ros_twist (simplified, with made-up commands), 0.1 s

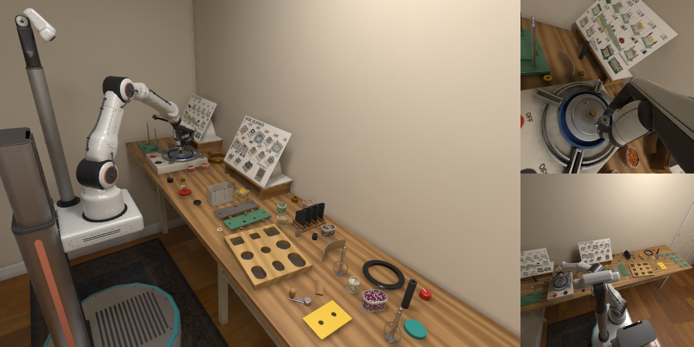R 589 473 119, 0 0 -100, 83 56 0, 7, tips 22 46 176, 22 86 178, 10 64 89, -14 61 80, -31 59 72. Base. Camera -34 -1216 748, 54 73 -41, 82 -57 5

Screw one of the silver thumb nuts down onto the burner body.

twist: {linear: {x: 0.003, y: 0.002, z: -0.027}, angular: {x: 0.00, y: 0.00, z: 0.00}}
gripper: {position: 0.000}
thumb: {thumb_x: 0.000, thumb_y: 0.000, thumb_z: 0.000}
index: {index_x: 0.000, index_y: 0.000, index_z: 0.000}
middle: {middle_x: 0.000, middle_y: 0.000, middle_z: 0.000}
ring: {ring_x: 0.000, ring_y: 0.000, ring_z: 0.000}
little: {little_x: 0.000, little_y: 0.000, little_z: 0.000}
cmd_vel: {linear: {x: 0.000, y: 0.000}, angular: {z: 0.00}}
